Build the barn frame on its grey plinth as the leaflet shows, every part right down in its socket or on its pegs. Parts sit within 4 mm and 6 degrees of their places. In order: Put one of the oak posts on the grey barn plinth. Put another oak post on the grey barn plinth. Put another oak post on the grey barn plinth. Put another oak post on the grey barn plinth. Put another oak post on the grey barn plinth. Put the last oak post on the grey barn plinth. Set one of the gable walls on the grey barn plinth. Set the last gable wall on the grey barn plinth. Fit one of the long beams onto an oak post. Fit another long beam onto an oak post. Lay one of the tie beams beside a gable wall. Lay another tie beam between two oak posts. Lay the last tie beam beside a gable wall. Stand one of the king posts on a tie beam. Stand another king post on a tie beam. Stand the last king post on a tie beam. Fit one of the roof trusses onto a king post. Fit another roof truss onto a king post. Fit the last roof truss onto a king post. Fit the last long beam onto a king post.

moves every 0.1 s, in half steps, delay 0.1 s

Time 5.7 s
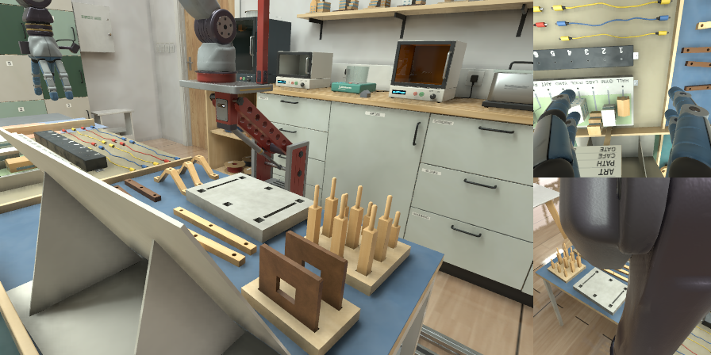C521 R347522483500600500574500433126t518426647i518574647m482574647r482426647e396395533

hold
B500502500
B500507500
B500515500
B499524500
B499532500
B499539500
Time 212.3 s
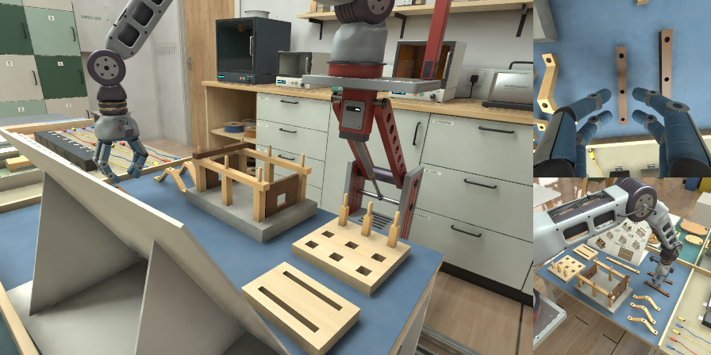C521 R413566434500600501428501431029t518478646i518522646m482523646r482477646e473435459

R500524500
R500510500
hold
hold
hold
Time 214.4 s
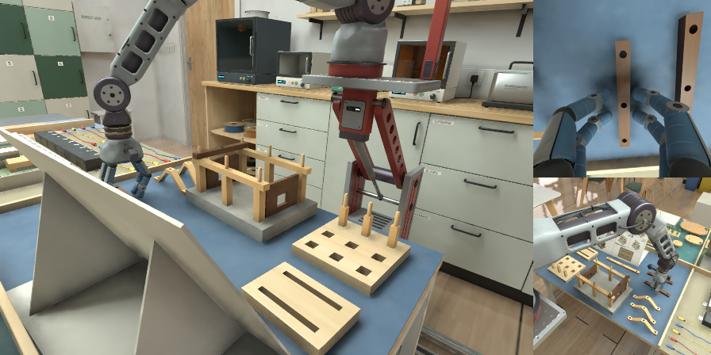C521 R414578434500600500428500431029t518478646i518522646m482523646r482477646e471444459

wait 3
Rt500501500i500498500m500498500r500501500
Rt500504500i500495500m500496500r500504500
Rm500496500
Rt500504500i500495500m500496500r500504500
Rt500504500i500495500m500496500r500504500
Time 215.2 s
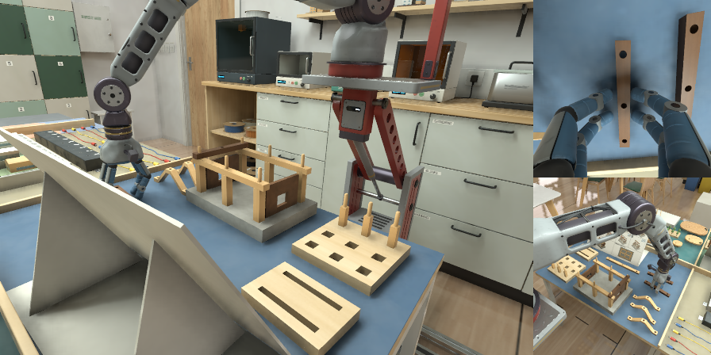C521 R414578434500600500428500431022t518481646i518519646m482520646r482480646e471444459

Ri500495500m500496500r500504500
Rt500504500i500495500m500496500r500504500
Rt500499500i500500499m500495500r500504500
Ri500501499m500501500r500501500
Rt500507497i500488495m500489496r500510496
Rt500518493i500474488m500475488r500524489
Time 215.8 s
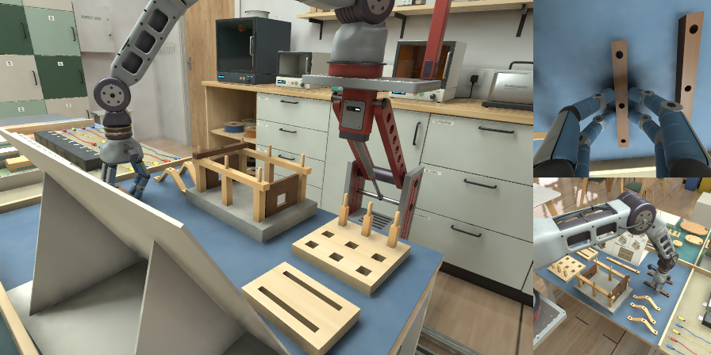C521 R414578434500600500428500431017t518483646i518516646m482516647r482484647e471444459

Rt500526487i500463479m500464478r500535479
Rt500526487r500535479
Rr500535479
Rm500466480
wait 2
R500498500
R500494500
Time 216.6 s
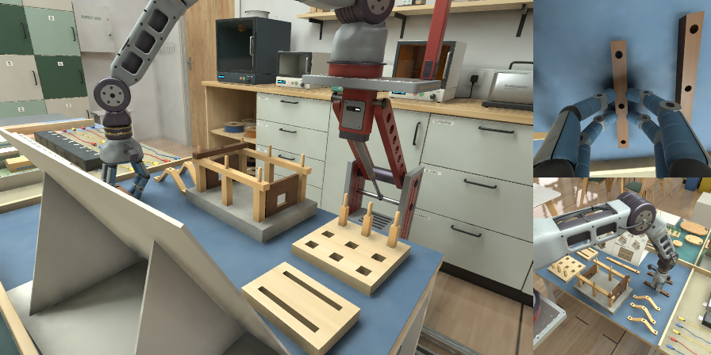C521 R414578434500600500428500431011t518485646i518512645m482513646r482486645e471444459

R500490500
R499488498
R500484500
R500480500
R501464502
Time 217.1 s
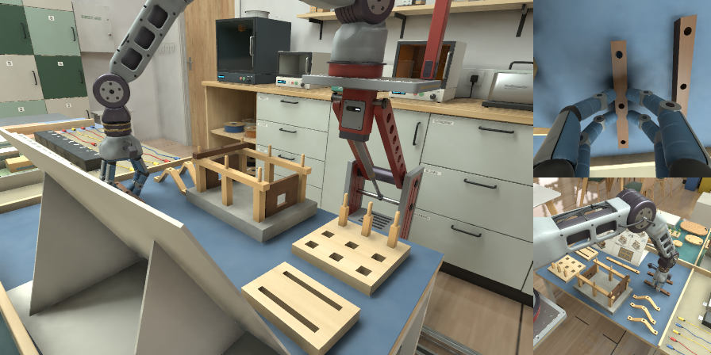C521 R414576434500600500428500431011t518485646i518512645m482513646r482486645e471442459

R503448500
R503424500
R500410500
R499400498
R499402496
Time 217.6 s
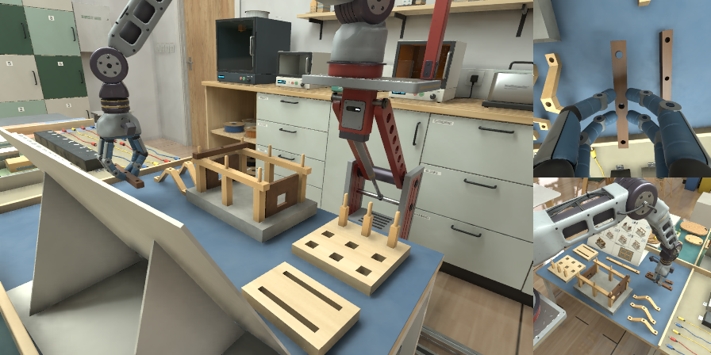C521 R414560434500600500428500431011t518485646i518512645m482513646r482486645e474428460

R503406498
R510418500502496499500
R530442499502484499500
R550466496500470500500
R564484498500464500500
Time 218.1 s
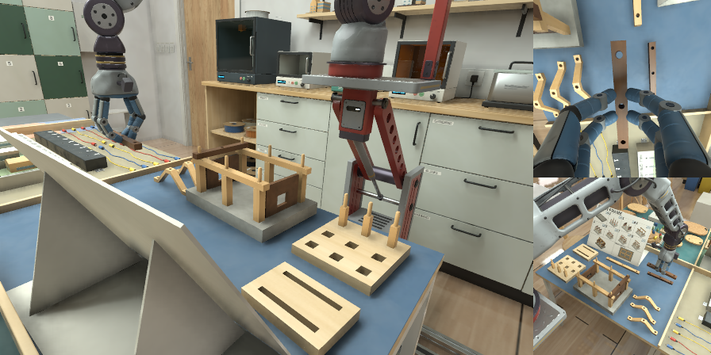C521 R417538434500600500431500428011t518485646i518512645m482513646r482486645e480411462

R567490498500462497500
R567492498500462497500
R567490498500462500500
R566490496500464500500
R566490496500464500500
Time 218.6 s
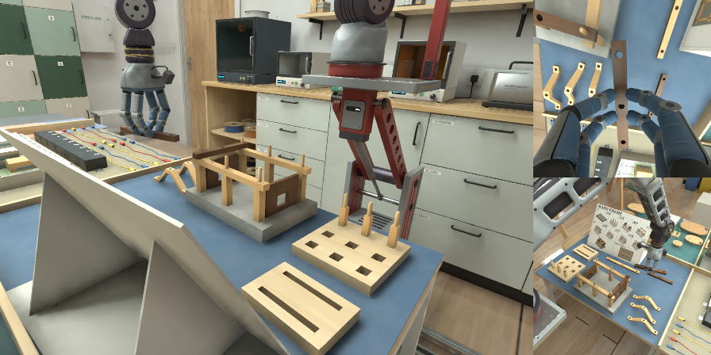C521 R434535434500600500459500409011t518485646i518512645m482513646r482486645e487399460

R568492495502462499500
R570490496502462499500
R569490497499464498500
R569490497499464498500
R566494496502462499500
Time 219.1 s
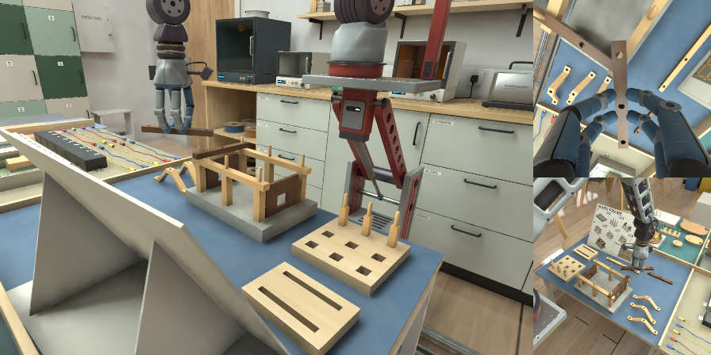C521 R451533433500600500491500400011t518485646i518512645m482513645r482486645e495390458

R563498496502462499500
R563500496499462498500
R562502495499462498500t500526486i500465479m500467481r500534480
R561502493500464500500
R561502493500464500500
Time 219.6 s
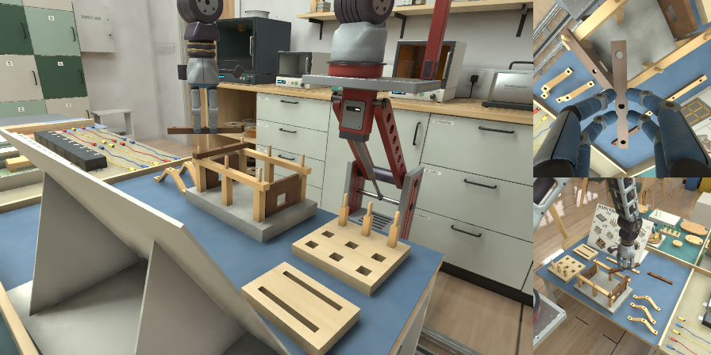C521 R468532431500600500525500403011t518485646i518512645m482513646r482486645e502385455

R561500493500462500500
R559502494500462500500
R559502494500464500500
R559502494499464498500
R553510494499466498500
